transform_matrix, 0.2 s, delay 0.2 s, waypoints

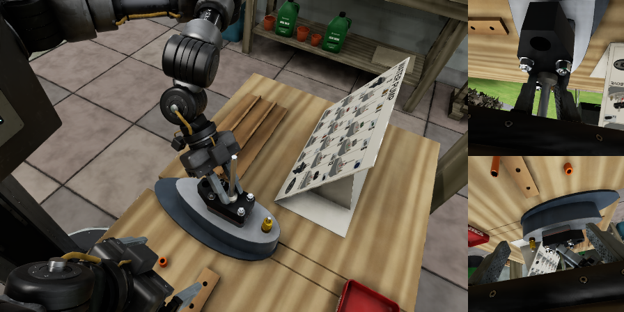R 469 -9 992, 17 56 -81, -96 29 0, 110. L 511 186 944, 60 -31 -74, 46 89 0, 26. Base. Camera 602 -128 1468, -18 61 -77, 94 34 5
right matrix: -0.238 -0.956 0.171 0.469 -0.773 0.293 0.563 -0.009 -0.589 0.002 -0.808 0.992; gripper: 0.110
left matrix: -0.661 0.456 0.596 0.511 0.337 0.890 -0.307 0.186 -0.670 -0.002 -0.742 0.944; gripper: 0.026
base: 0.000 0.000 0.000

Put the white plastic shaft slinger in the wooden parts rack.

right matrix: -0.237 -0.956 0.172 0.469 -0.772 0.293 0.564 -0.009 -0.589 0.001 -0.808 0.992
left matrix: -0.662 0.456 0.595 0.511 0.336 0.890 -0.308 0.186 -0.670 -0.004 -0.743 0.954; gripper: 0.000
